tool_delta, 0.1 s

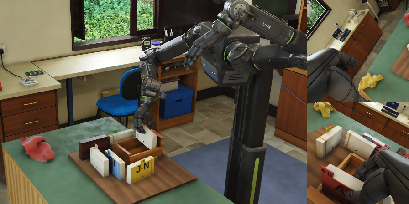R -9 830 1674, 26 94 -23, -75 4 -66, 19, tips 12 21 105, 17 53 105, 3 52 105, -11 50 102, -24 49 91. L 166 407 1307, 0 100 0, 97 0 25, 81, tips 13 10 103, 18 -89 104, 3 -90 105, -11 -90 102, -24 -88 86. Base. Camera 1835, 1 38 92, 100 -3 0

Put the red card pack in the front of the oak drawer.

R491501510505509501485t499519494i500489496m500496498r500497499l500500500 L500500500 B500500500
